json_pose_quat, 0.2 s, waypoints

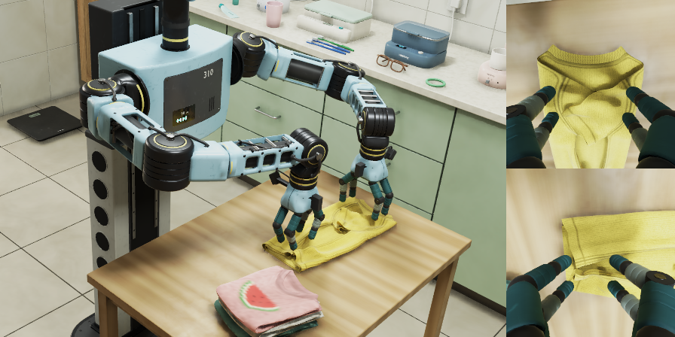R 466 -25 852, 0 0 -100, 9 100 0, 44, tips 19 -30 131, 19 30 131, -19 30 131, -19 -30 131. L 495 209 846, 0 0 -100, 99 -13 0, 84, tips 19 50 131, 19 -50 131, -19 -50 131, -19 50 131. Base. Camera 1196 -1152 1766, -53 69 -49, 77 64 7
{"right": {"position": [0.466, -0.025, 0.852], "rotation": [0.001, 0.043, 0.999, 0.000], "gripper": 0.044, "thumb": [0.019, -0.030, 0.131], "index": [0.019, 0.030, 0.131], "middle": [-0.019, 0.030, 0.131], "ring": [-0.019, -0.030, 0.131]}, "left": {"position": [0.495, 0.209, 0.846], "rotation": [0.001, 0.750, 0.661, -0.002], "gripper": 0.084, "thumb": [0.019, 0.050, 0.131], "index": [0.019, -0.050, 0.131], "middle": [-0.019, -0.050, 0.131], "ring": [-0.019, 0.050, 0.131]}, "base": [0.000, 0.000, 0.000]}

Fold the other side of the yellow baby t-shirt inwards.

{"right": {"position": [0.466, -0.025, 0.846], "rotation": [0.000, 0.053, 0.999, 0.000]}, "left": {"position": [0.495, 0.209, 0.839]}}
